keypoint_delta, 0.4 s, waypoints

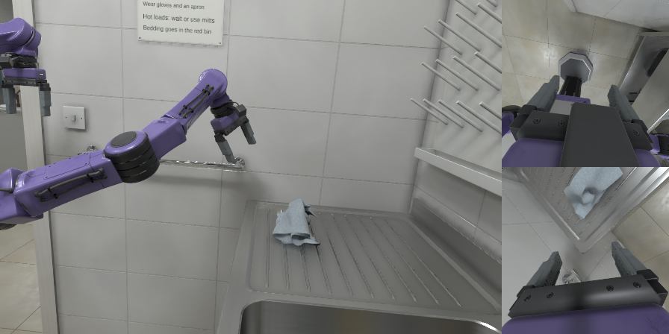R -17 181 988, 43 87 22, -56 45 -70, 94. L -649 108 974, 0 100 0, 100 0 -6, 94. Camera 1302, 2 23 97, 100 -7 0

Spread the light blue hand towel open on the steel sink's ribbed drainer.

R643578432512476509632423445 L500500500
